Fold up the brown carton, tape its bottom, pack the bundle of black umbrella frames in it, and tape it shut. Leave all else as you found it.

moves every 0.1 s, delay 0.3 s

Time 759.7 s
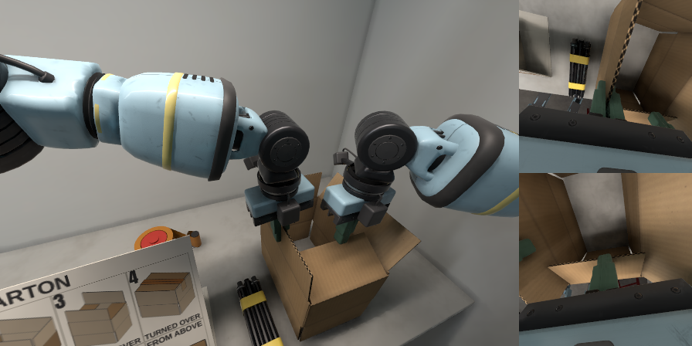C534 R541586317493600497593508535000e613545286 L510585318508600503593492535003e435511293 E500534

R499519501500500500500
R500519500501500498500
R502517496501500497500
R503515492501500496500
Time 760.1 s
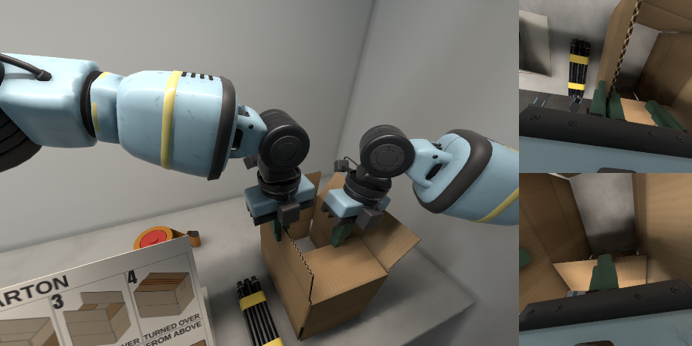C534 R540592319484598494592517535000e615550285 L510585318508600503593492535003e435511293 E500534

R503514491501500496500
R503514490501500496500
R504515490501500496500
R504515490500500497500
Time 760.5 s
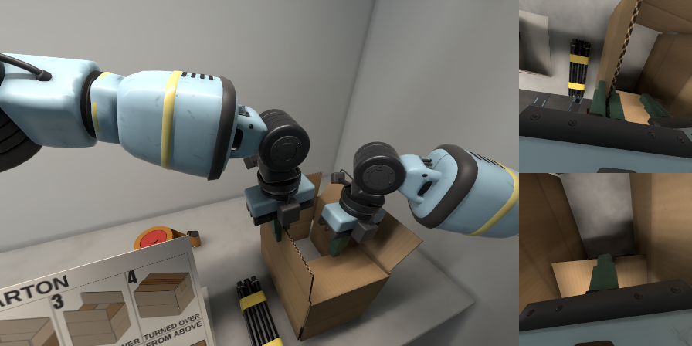C534 R540599318488599496593513535000e615553284 L510585318508600503593492535003e435511293 E500534

R504513491500500498500
R504512491500500498500
R504511491499500498500e503500497
R504509492
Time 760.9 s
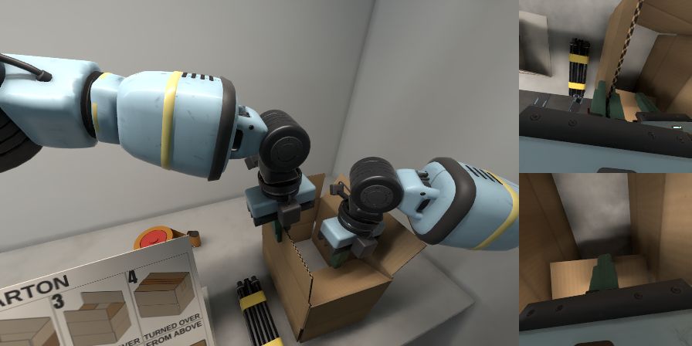C534 R541604314493600498593507535000e616555284 L511585318508600502594492534003e435511293 E500534

R503506495
hold
hold
hold
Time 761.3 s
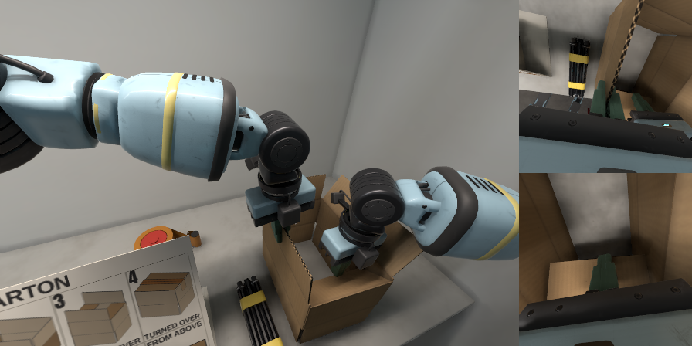C534 R542607312494600500593506535000e617555283 L511585318508600502594492534003e435512293 E500534

hold
hold
R499495505
R496488511498500501500
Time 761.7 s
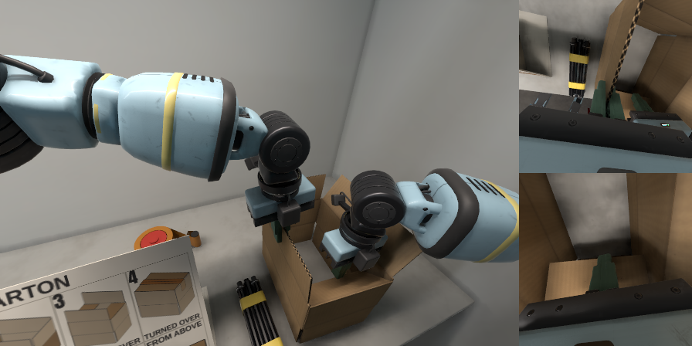C534 R543608312494600499593506535000e617555283 L511585318508600502594492534003e435512293 E500534

R494481514498500504500
R495477512498500506500
R497476508498500507500
R500476503498500506500
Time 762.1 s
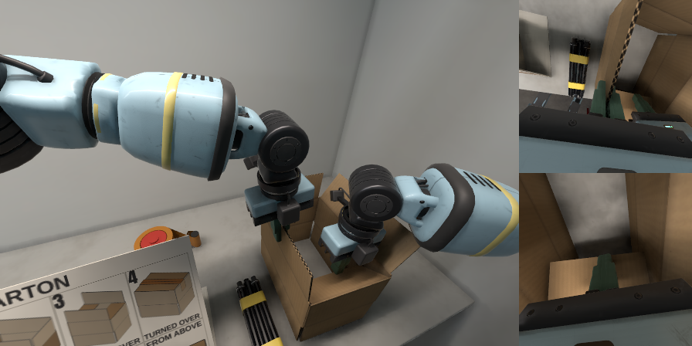C534 R542605314494600498593506535000e615554284 L510585318508600502593492535003e435512293 E500534

R508471500
R516464501499500501500
R518461510
R515461520e498480501
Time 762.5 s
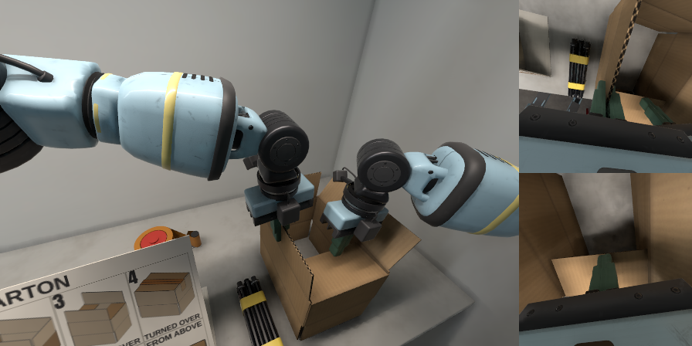C534 R540595317485599494592516535000e616552284 L510585318508600503593492536003e435511293 E500534

R505465527
R496471532
R487480536
R480488538
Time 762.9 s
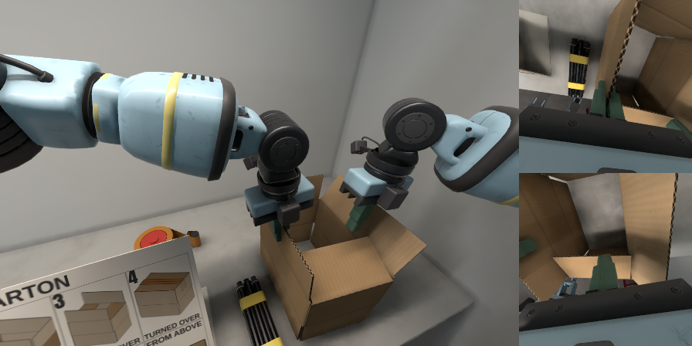C534 R547579322484598493592518535000e617544283 L510585318508600503593492536003e435512293 E500534

R474495538502500498500
R469500538503500496500
R468504535502500495500
R471505530502500496500e455491514
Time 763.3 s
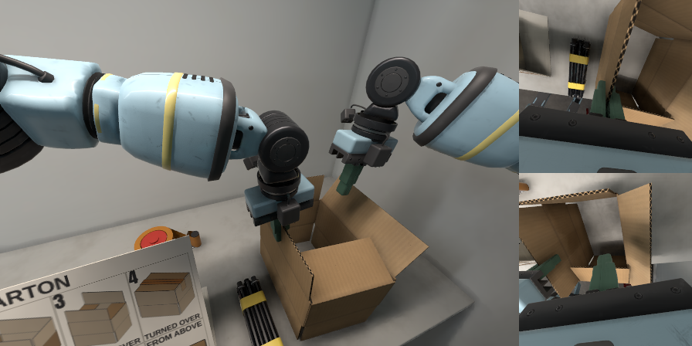C534 R543569337484598493592518535000e605539291 L510585318508600503593492536002e435512293 E500534

R483504518
R495502506502500499500
R500502501
hold
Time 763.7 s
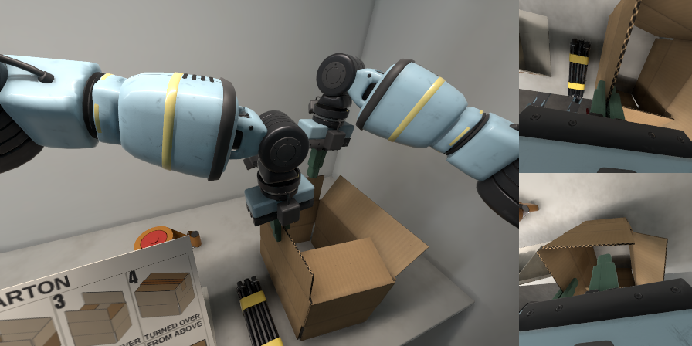C534 R529570352489599495593512536000e584536299 L510585318508600503593492536002e435512293 E500534

hold
R497505506499500502500
R496509510499500503500
R496509507499500502500
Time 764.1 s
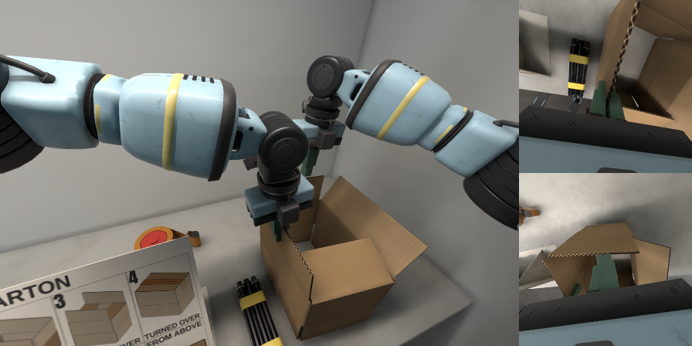C534 R528570354490599496593511536000e582535300 L510585319508600503593492536002e435512293 E500534

R498506502
R501504497
R503504494
R504505493
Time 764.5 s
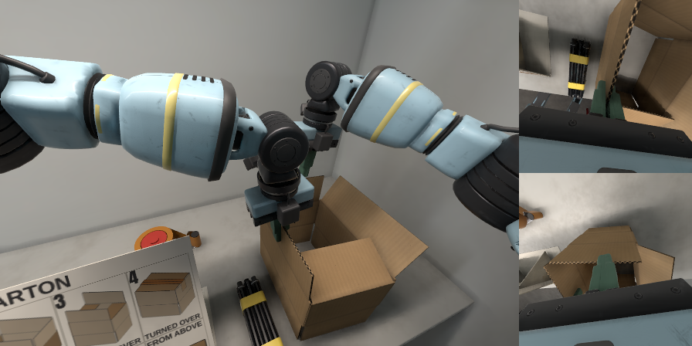C534 R527573356487599495592514536000e580537300 L510585319508600503593492536002e435512293 E500534

R505506492
R506506490
R507506489
R507506490
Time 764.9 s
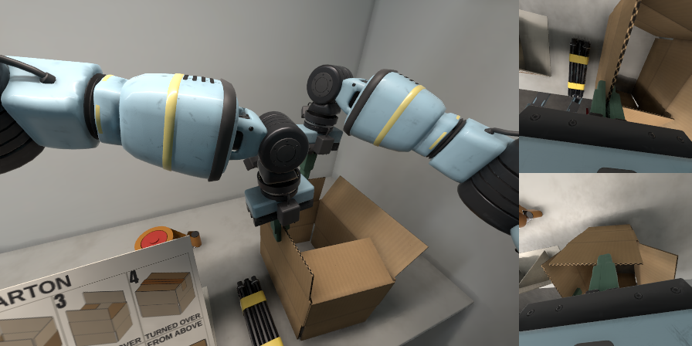C534 R527574354487599495592514536000e582538300 L510585319508600503593492536002e435512294 E500534

R506506491
R505507491
R505508491
R506509491
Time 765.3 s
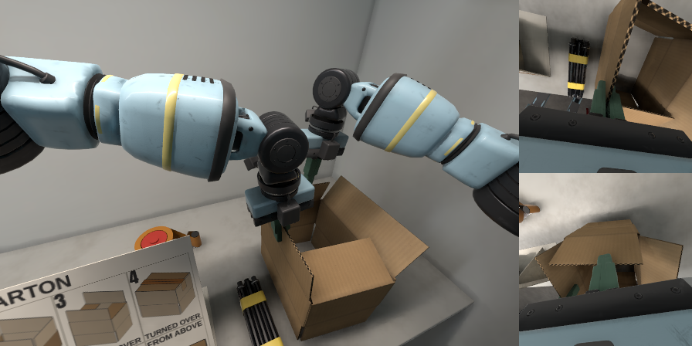C534 R529575350487599495592514536000e588540299 L511585319508600503593491535002e435512294 E500534

R506510491
R505513492
R506515492
R506518492
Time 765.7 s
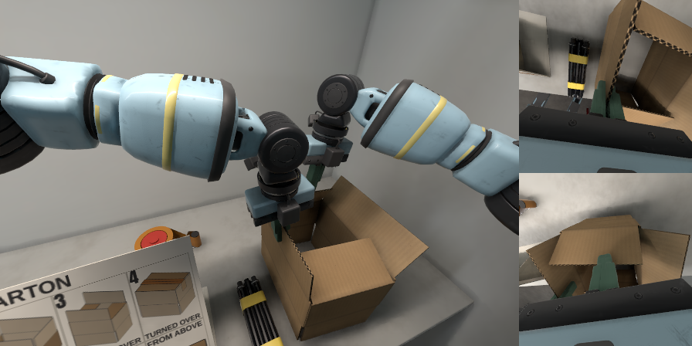C534 R530577346487599495592514536000e592541297 L511585319509600503593491534003e435512294 E500534

R506519493e512506495
R504513495
hold
hold
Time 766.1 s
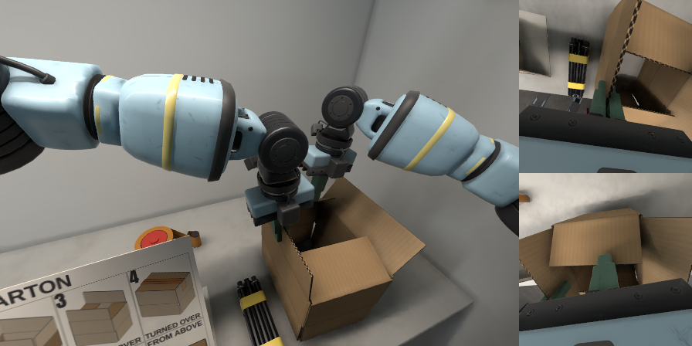C534 R532582342487599495592514536000e596544296 L511585319509600503593491534003e435512294 E500534

hold
R503509498500500501500
R504516495
R504519495499500501500
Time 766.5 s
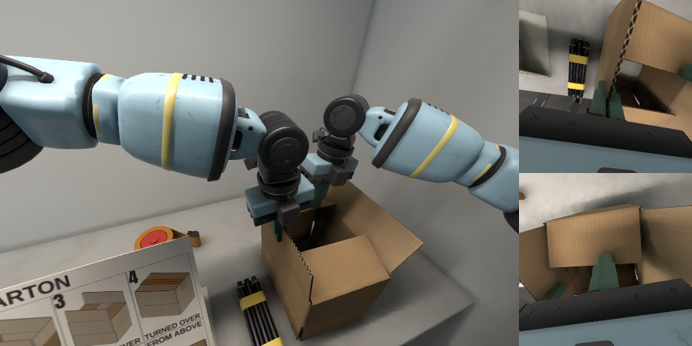C534 R533584341487599495592514536000e598545295 L511585318508600503593491535003e435512293 E500534

R503520496
R502522498
R500522500500500499500
R499521502501500498500
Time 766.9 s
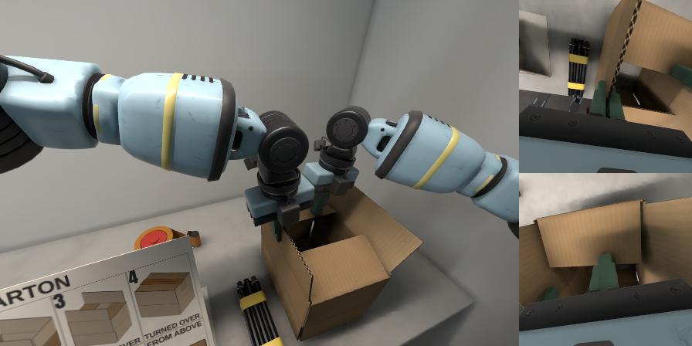C534 R534590339485599494592516536000e600548294 L510585318508600503593491535003e435512293 E500534

R498519505501500496500
R496517507501500495500
R495516509502500496500
R496515509502500497500
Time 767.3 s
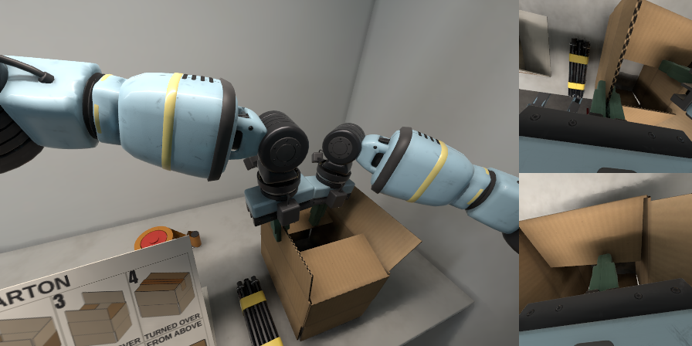C534 R533599339487599495592514536000e601552294 L510585318508600503593492535003e435512293 E500534

R497514509501500497500
R497512508501500498500
R498509506501500498500
R499505503
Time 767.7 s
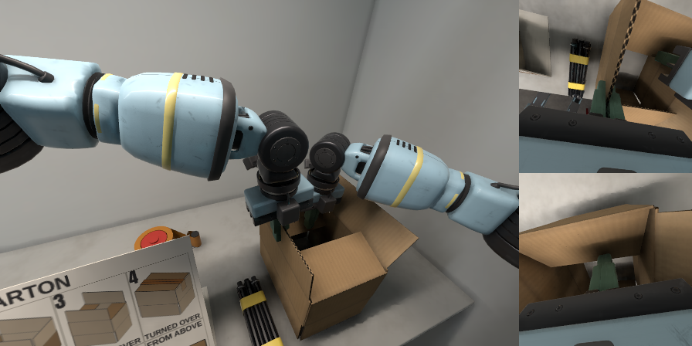C534 R532605343493600497593508536000e596554296 L510585319508600503593492536003e435512293 E500534

R499502502
hold
hold
R502492494499500502500e508494497
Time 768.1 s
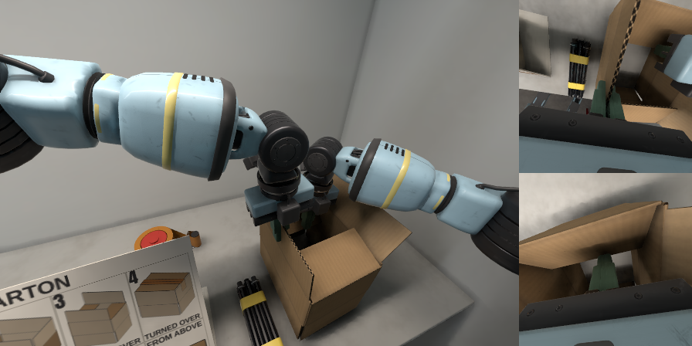C534 R531608345495600498593505536000e593555297 L510585319508600503593492536002e435512293 E500534

R504482487499500504500
R504474488498500506500
R504470492497500508500
R506461500497500508500
R508457505497499506500
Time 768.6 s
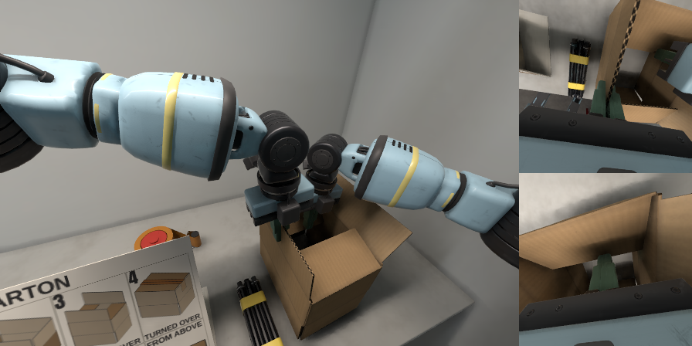C534 R532604342493600497593508536000e596553296 L510585318508600503593492536002e435511293 E500534

R508468504499493503500
R508484500500487500500
R508491498500484499500e500492500
R508491498501484499500
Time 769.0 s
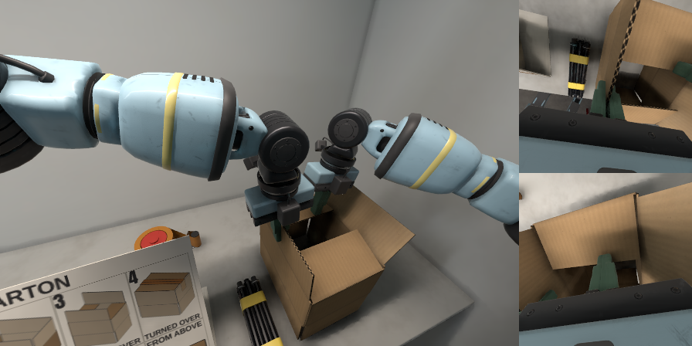C534 R535588341482598493591519536000e600548294 L510585318508600503593492536002e435512293 E500534

R508492498502484499500
R507492497502484499514
R505495496504485500513
R504497495506486501523
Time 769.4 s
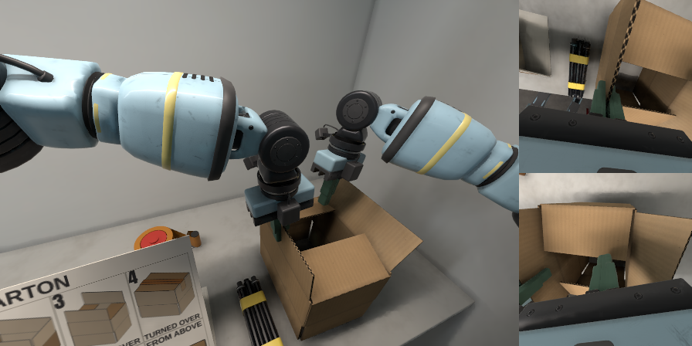C534 R538582341484598490581519555000e600545294 L510585318508600503593492536002e435511293 E500534

R504498495506486502500
R503498495506485502514
R502498495506485502500
R502498494506486502510
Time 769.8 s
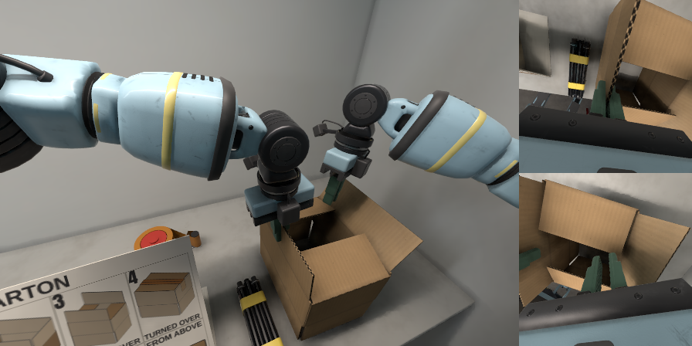C534 R541579339486599493566515573020e603544292 L510585318508600503593492536002e435511293 E500534

R503498494507486502500
R504498494507485502511
R503498494506485502500e511499492
R502498494505486503511
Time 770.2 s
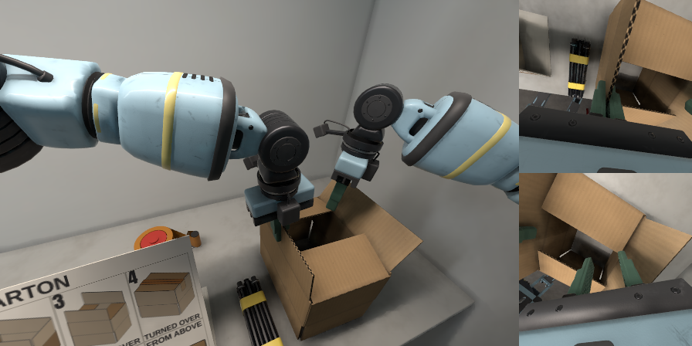C534 R542578337484599499547509588044e607545290 L510585318508600503593492536002e435511293 E500534

R502499494503485503500
R502502494501484503511
R501502495500484503500
R501502495500485502510
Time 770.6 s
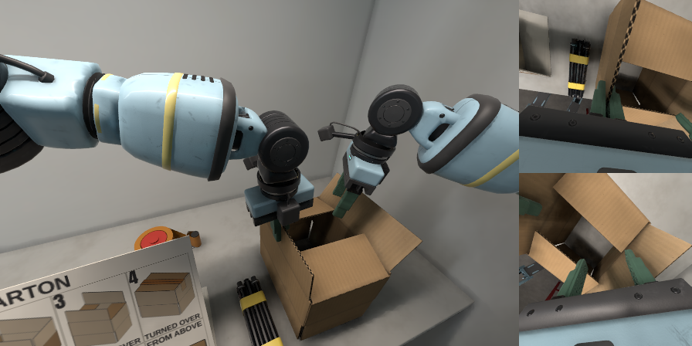C534 R543578334480598504526501596066e612546287 L510585319508600503593492536002e435512293 E500534

R501502494500485502500
R501503494500484503511
R500502494500484503500
R500502494499484503511
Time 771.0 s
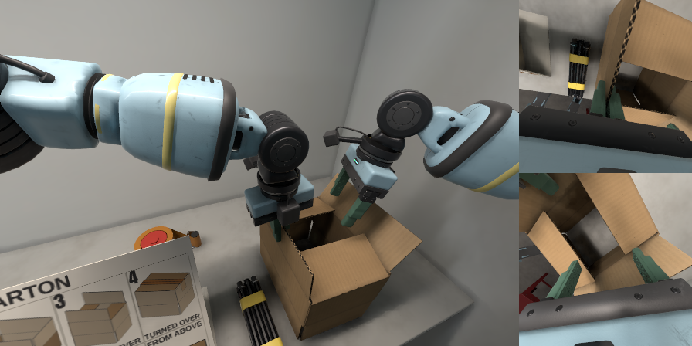C534 R544578332476597500502501600087e614548285 L510585319508600503593492536002e435512293 E500534

R501502494499484503500
R501502495500486502500
R501501497500491501500
Re501497499
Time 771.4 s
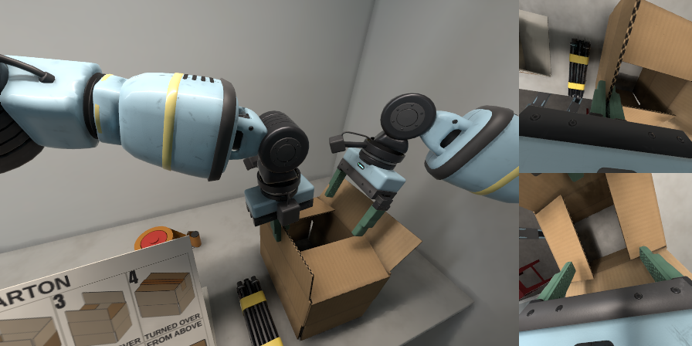C534 R544579329472596493478501597110e615550285 L510585319508600503593492536002e435512293 E500534

hold
hold
R499511502
R499522504
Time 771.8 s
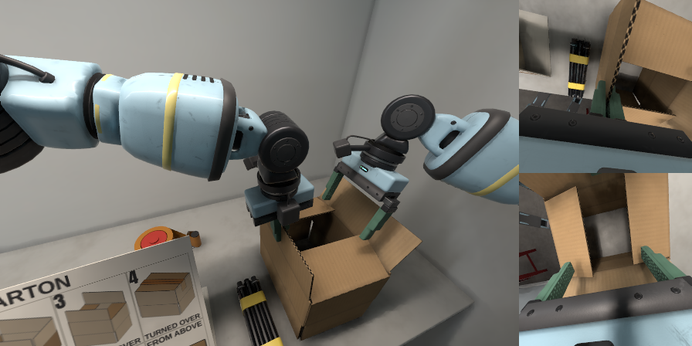C534 R544580328471595489464500593110e615551285 L510585319508600503593492536002e435512293 E500534

R499523503
R499518502
R499513502
R498511503
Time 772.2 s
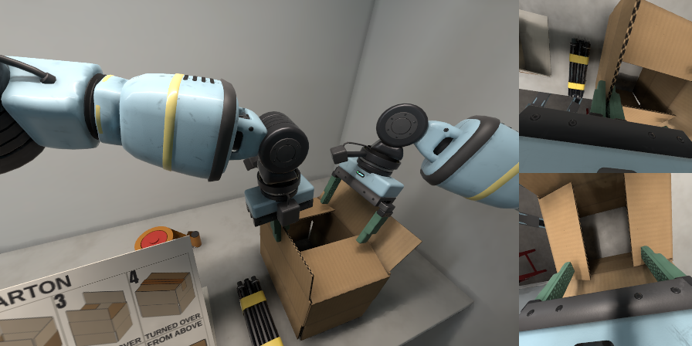C534 R544585329471595489464500593110e615553285 L510586319508600503593492536002e435512293 E500534

R498510505
R498509505
R498509504
R499509502
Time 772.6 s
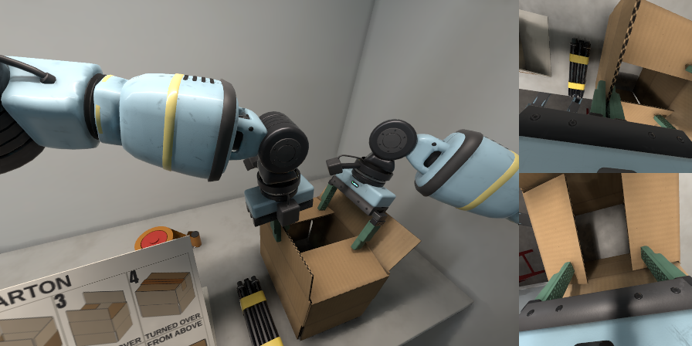C534 R544591330471595489464500593109e614556285 L510586319508600503593492536002e435512294 E500534

R500506500
hold
R500501500
hold
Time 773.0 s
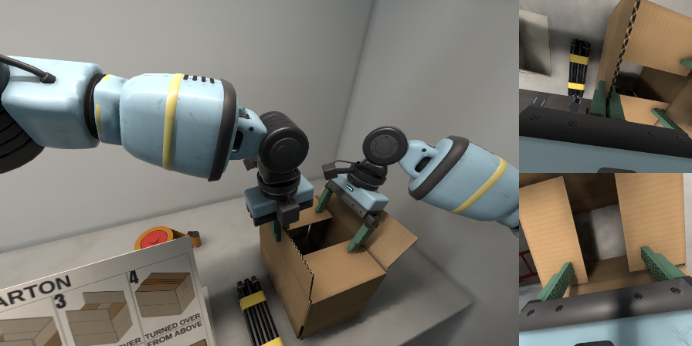C534 R543594331472595489464500593110e613557285 L510586319508600503593492536002e435512293 E500534

L500500500500501499515
hold
L500500500500500500500
hold
hold
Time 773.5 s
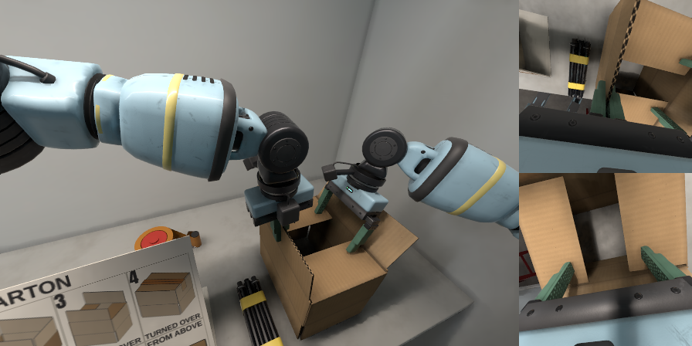C534 R543595331471595489464500593110e613558285 L510585319508600503593492536005e435512293 E500534

hold
L500486499
L499473499
L498468500502500497500
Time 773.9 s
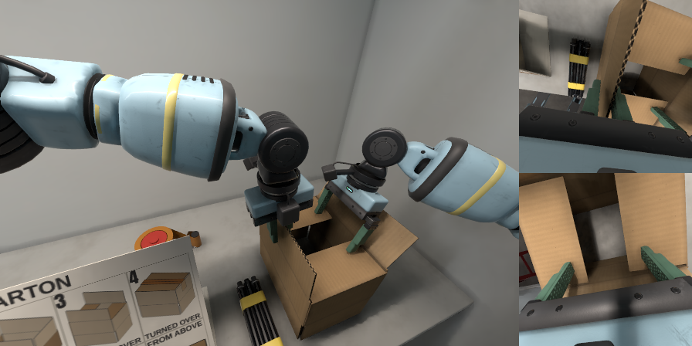C534 R543595331471595489464500593110e613558285 L510585319508600503593492536017e435512293 E500534

L498472500502500494482e485487491
Re502498500 L496482499503500491500
L496494499504500489500
L497499499503500492500
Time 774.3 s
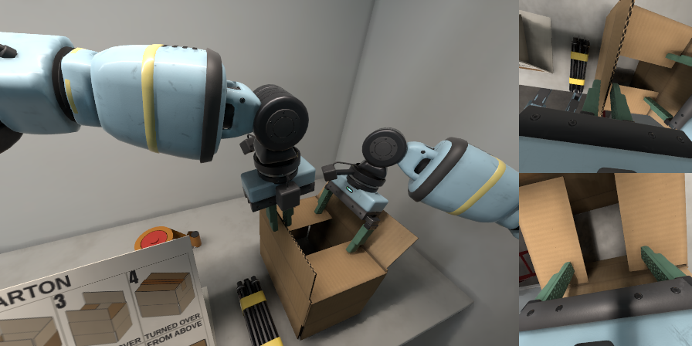C534 R543595331471595489464500593110e613558285 L510574318511599505593488535017e432508291 E500534

L499501500501500496500
L501501500
hold
hold
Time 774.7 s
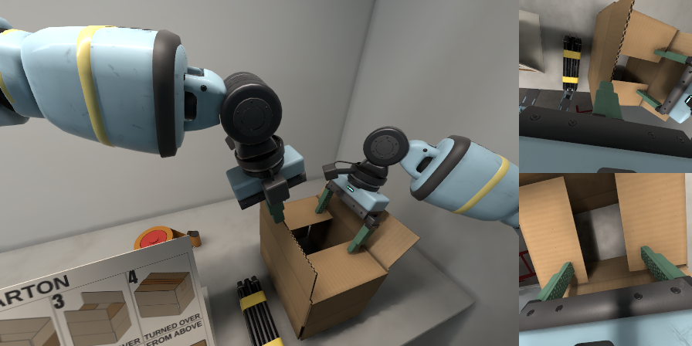C534 R543594331472595489464500593110e614556285 L508571317523597509590475535000e424505289 E500534

hold
L499503500
L500506500
L503506501
L506504503
L507503503
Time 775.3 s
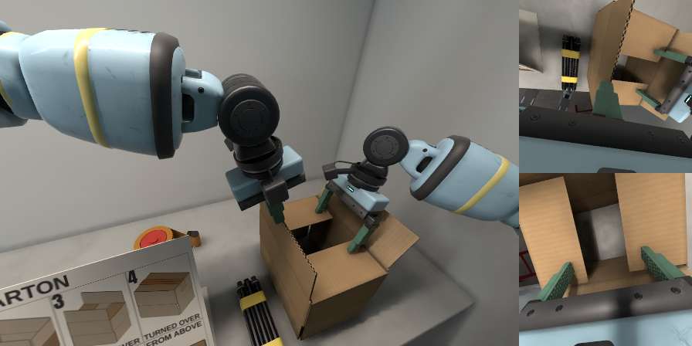C534 R543594331471595489464500593110e614556285 L508571317524597509590474535000e423506289 E500534

L508504504
L511504504501500499500
L513504505501500498500
L513505505501500497500
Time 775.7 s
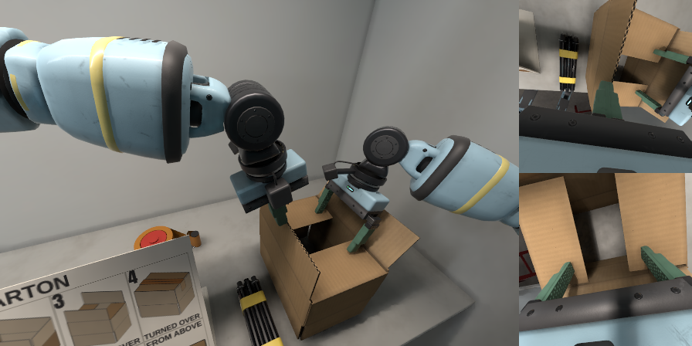C534 R543594331471595489464500593110e614556285 L510573318524597509590474535000e425507290 E500534

L513505505501500496500
L514506506502500495500
L515508506502500494500
L515510506502500493500e504505503
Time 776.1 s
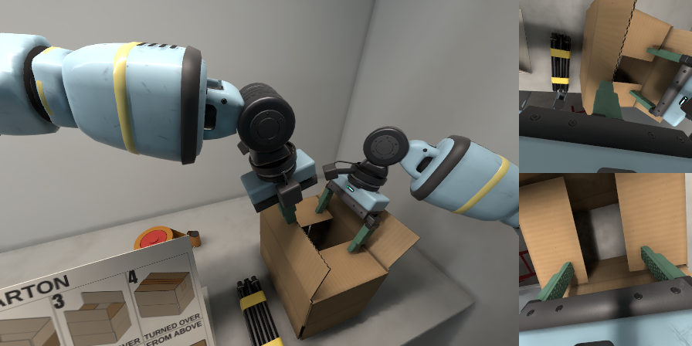C534 R543594331472595489464500593110e614556285 L515574320527596510589471534000e428508291 E500534

L515512506502500493500
L514513505503500494500
L513514505502500494500
L509510503
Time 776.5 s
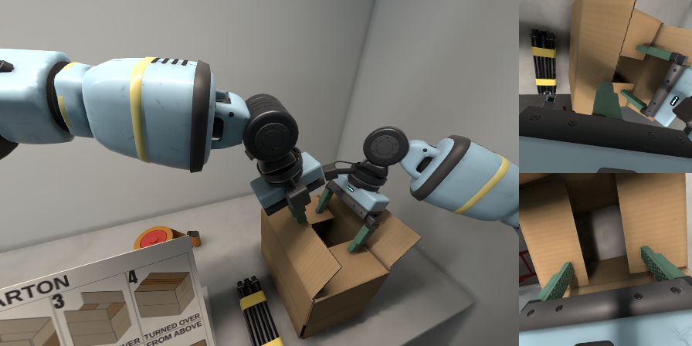C534 R543594331472595489464500593110e614556285 L521576322535593513586462533000e430511293 E500534

L504505501
hold
hold
L504506501501501497500
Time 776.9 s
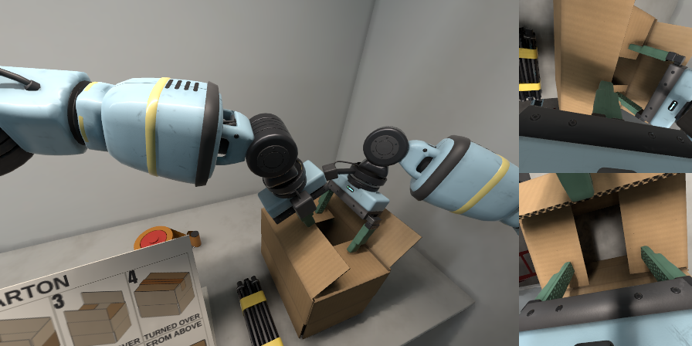C534 R543594331472595489464500593110e614556285 L526580324542589516583455532000e431514294 E500534

L507510502502501495500
L505514501502500495500
L502516500502500495500
L499518498501500497500
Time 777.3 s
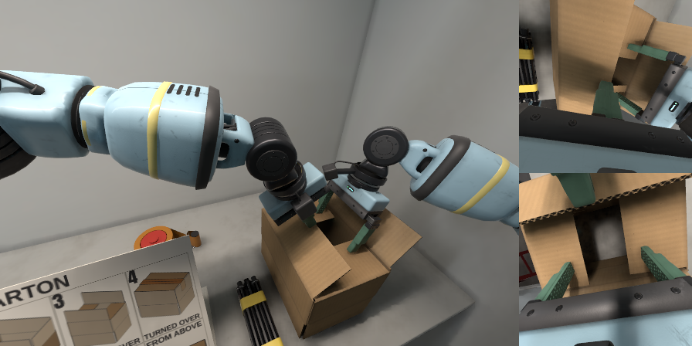C534 R543594331472595489464500593110e614556285 L527582325545588517582452531000e431514294 E500534

L497519498500500498500
L496519498
L495517499
L496512499
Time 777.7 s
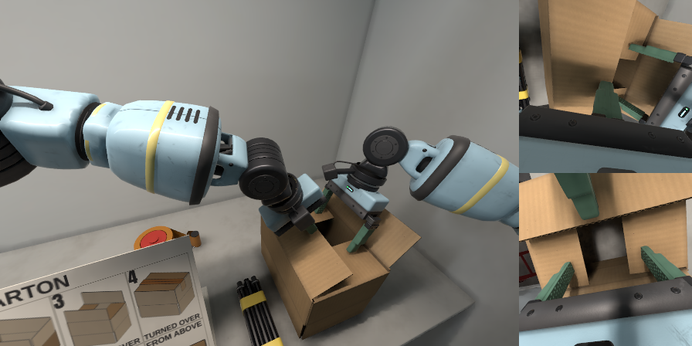C534 R543594331471595489464500593110e614556285 L528587325551584520578445530000e429517295 E500534

hold
hold
hold
R505482502500500501486
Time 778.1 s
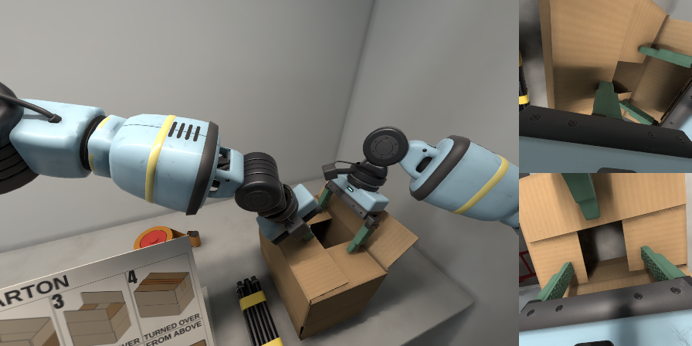C534 R543594331471595489464500593110e614556285 L527592324552583520578444530000e428520296 E500534

R510464504499500502474
R513458505
R515462507500500500486
R521468509501500497500
R527476511502500495500
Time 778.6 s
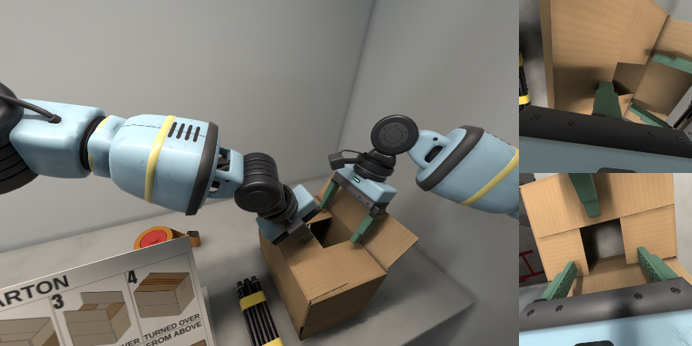C534 R545586332470595488464500593091e614553285 L527592324552583519578445530000e428520296 E500534

R535488514503500493500e505486496
R538498515503500492500 Le502497499
R525501509502500494500
R508500503
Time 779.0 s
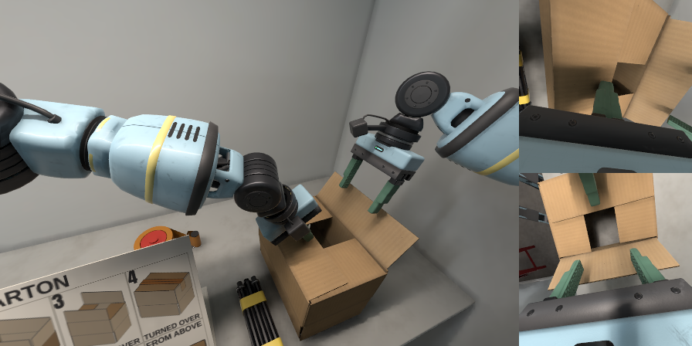C534 R554572336473596490464500593077e615547285 L527592324552583519578445530000e428520296 E500534

hold
hold
R503508502498500505500 L499503500
R505517502496500511500 L499504500
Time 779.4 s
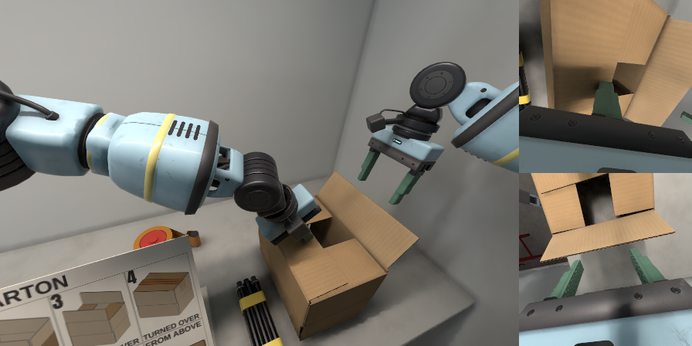C534 R565571339481598492464500593077e616543283 L527592324552583519578445530000e428518296 E500534

R498522499495501513500
R488521495495501513500
R483509494496500511500
R484495495497500509500
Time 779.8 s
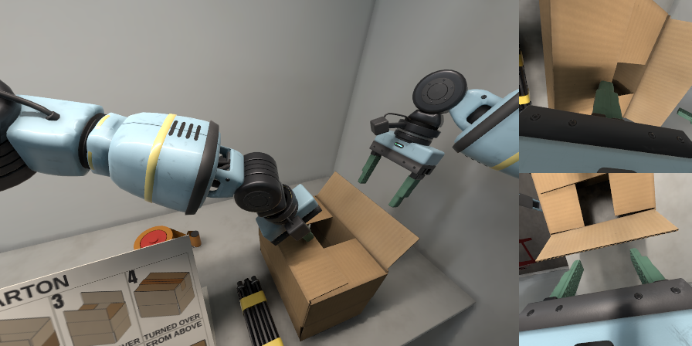C534 R566575340473596490464500593077e618547282 L527592324552583519578445530000e429518296 E500534

R483489495497500507500
R482490494498500505500
R480494493
R479497492
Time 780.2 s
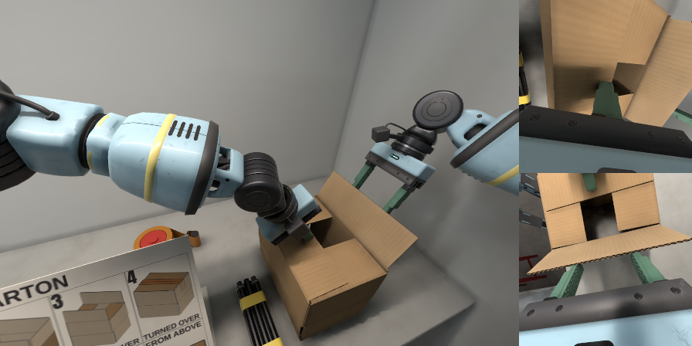C534 R560579338457589484464500593077e619552281 L527592324552583519578445530000e429518296 E500534

R480500492
R481503492e497500501
R481507493
R482509493
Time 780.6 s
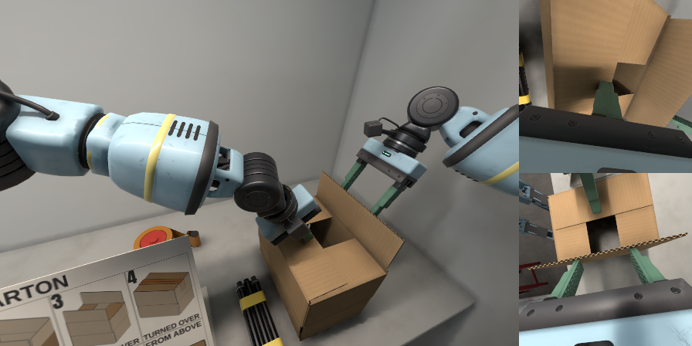C534 R552576335454587482464500593077e617552283 L527592324551584519578445530000e429518296 E500534

R483512493
R485511494
R490508496
hold
